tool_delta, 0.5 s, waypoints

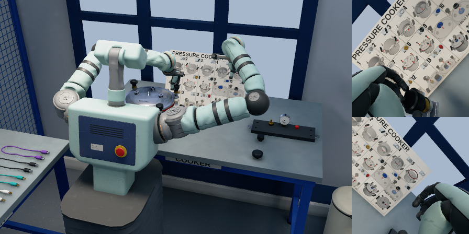R 241 783 1625, 0 100 0, 33 0 94, 28, tips 13 11 90, 13 67 91, 5 36 62. L -10 895 1736, 0 100 -1, -33 -1 -95, 24, tips 13 -14 90, 13 -65 91, 5 -36 62. Base. Camera 1924, -1 52 85, 100 1 0

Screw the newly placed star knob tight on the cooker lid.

R500500500500500500501t500500500i500500500m500500500 L501500499501499445495t500497500i501506500m500500500 B500500500
